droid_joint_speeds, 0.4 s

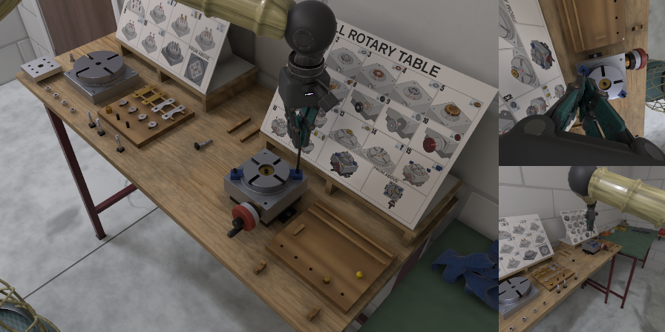R joints 109 -12 -72 86 -111 78 56, 764 -576 1046, 0 0 -100, -82 57 0, 4. Torso joints 656. Base. Camera 181 -946 1650, 53 45 -71, 65 -76 0

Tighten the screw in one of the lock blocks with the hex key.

[0.11, 0.01, 0.14, 0.06, -0.12, -0.12, -1.32, 1.00, 0.000, 0.000, 0.000, 0.000]
